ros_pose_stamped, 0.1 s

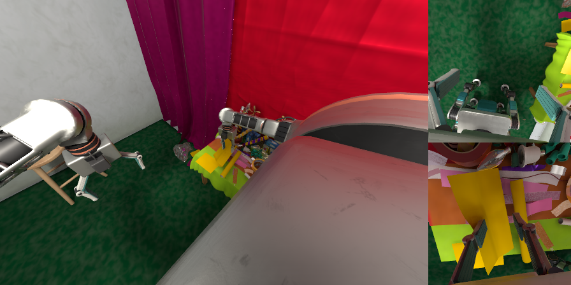R 547 -573 82, -10 -2 -99, -98 -18 10, 56. L 571 -6 366, 0 0 -100, 0 -100 0, 144. Head -46 47. Camera 180 -57 813, 47 -49 -73, -72 -69 0
right_pose: {position: {x: 0.5468, y: -0.5729, z: 0.0818}, orientation: {x: 0.766, y: -0.641, z: -0.031, w: 0.041}}
right_gripper: {position: 0.0555}
left_pose: {position: {x: 0.5715, y: -0.0059, z: 0.3665}, orientation: {x: 1.000, y: 0.000, z: 0.000, w: 0.000}}
left_gripper: {position: 0.1440}
head: {pan: -0.804, tilt: 0.822}

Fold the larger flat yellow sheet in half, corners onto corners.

right_pose: {position: {x: 0.5429, y: -0.5656, z: 0.1208}, orientation: {x: 0.767, y: -0.641, z: -0.005, w: 0.008}}
left_pose: {position: {x: 0.5714, y: -0.0059, z: 0.3662}, orientation: {x: 1.000, y: 0.000, z: 0.000, w: 0.000}}
